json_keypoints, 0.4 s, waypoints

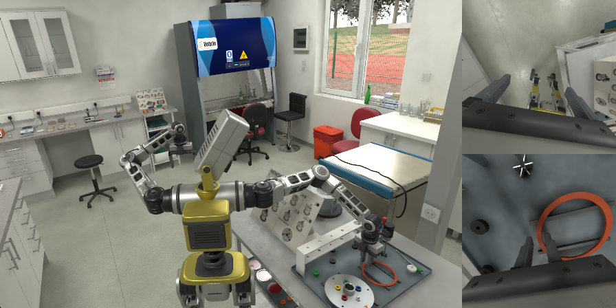R 17 -671 26, 0 -1 -100, -88 -48 0, 24. L 407 165 373, 0 0 -100, 0 -100 0, 110. Base. Camera -976 -141 1004, 92 3 -39, 1 -100 -7
{"right": {"points": [16.6, -670.0, 146.4, 36.0, -660.5, 26.3, -2.6, -681.4, 26.5]}, "left": {"points": [406.8, 165.2, 493.3, 406.9, 100.1, 373.3, 406.7, 230.1, 373.2]}, "base": [0.0, 0.0, 0.000]}

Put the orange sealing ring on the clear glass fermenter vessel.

{"right": {"points": [17.3, -669.9, 147.3, 26.2, -666.0, 27.3, 8.7, -675.5, 27.4]}}
